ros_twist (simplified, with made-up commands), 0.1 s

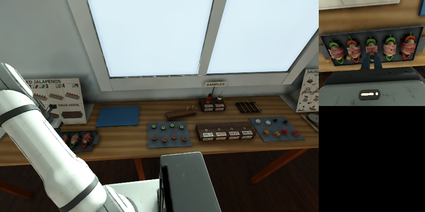R 440 -432 896, 0 0 -100, -100 3 0, 11. Base. Head -96 45. Camera -85 69 1573, -7 -70 -71, -99 10 0

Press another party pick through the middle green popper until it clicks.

twist: {linear: {x: 0.001, y: -0.001, z: -0.019}, angular: {x: 0.00, y: 0.00, z: 0.00}}
gripper: {position: 0.000}
cmd_vel: {linear: {x: 0.000, y: 0.000}, angular: {z: 0.00}}
head: {pan: 0.00, tilt: 0.00}
